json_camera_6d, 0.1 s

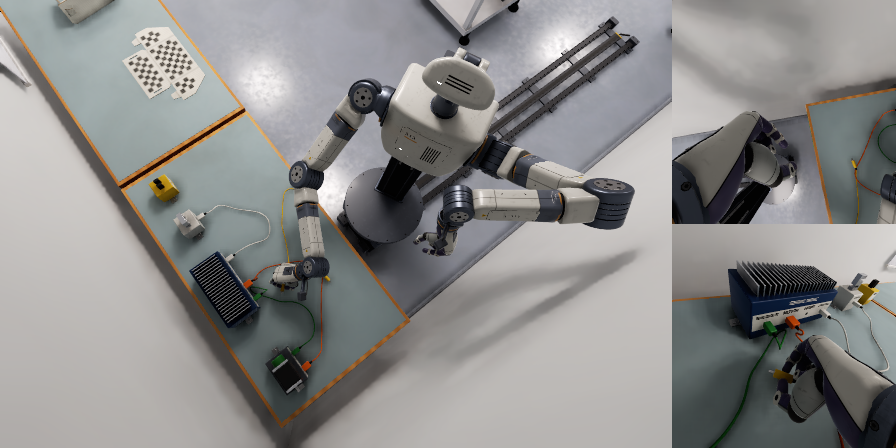R -198 237 1398, -13 55 82, -97 -25 1, 2, tips 18 34 106, 18 58 108, 6 44 69, -10 40 61, -21 40 56. L 247 63 1073, -55 17 82, -70 -63 -34, 13, tips 15 -27 124, 15 -67 126, 7 -43 74, -10 -40 66, -21 -39 59. Base. Camera 1450, 5 -24 -97
{"right": {"position": [-0.198, 0.237, 1.398], "rotation": [-0.209, 0.798, -0.565, -0.969, -0.248, 0.008], "gripper": 0.002, "thumb": [0.018, 0.034, 0.106], "index": [0.018, 0.058, 0.108], "middle": [0.006, 0.044, 0.069], "ring": [-0.010, 0.040, 0.061], "little": [-0.021, 0.040, 0.056]}, "left": {"position": [0.247, 0.063, 1.073], "rotation": [-0.457, 0.759, -0.464, -0.696, -0.630, -0.344], "gripper": 0.013, "thumb": [0.015, -0.027, 0.124], "index": [0.015, -0.067, 0.126], "middle": [0.007, -0.043, 0.074], "ring": [-0.010, -0.040, 0.066], "little": [-0.021, -0.039, 0.059]}, "base": [0.000, 0.000, 0.000]}

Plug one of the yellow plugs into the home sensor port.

{"right": {"position": [-0.198, 0.237, 1.398], "rotation": [-0.209, 0.798, -0.565, -0.969, -0.248, 0.008], "gripper": 0.000, "thumb": [0.018, 0.035, 0.105], "index": [0.018, 0.055, 0.106], "middle": [0.006, 0.044, 0.066], "ring": [-0.010, 0.040, 0.059], "little": [-0.021, 0.040, 0.054]}, "left": {"position": [0.247, 0.064, 1.073], "rotation": [-0.458, 0.759, -0.464, -0.697, -0.630, -0.343], "gripper": 0.012, "thumb": [0.016, -0.027, 0.124], "index": [0.015, -0.066, 0.126], "middle": [0.006, -0.043, 0.073], "ring": [-0.010, -0.040, 0.066], "little": [-0.021, -0.039, 0.059]}, "base": [0.000, 0.000, 0.000]}
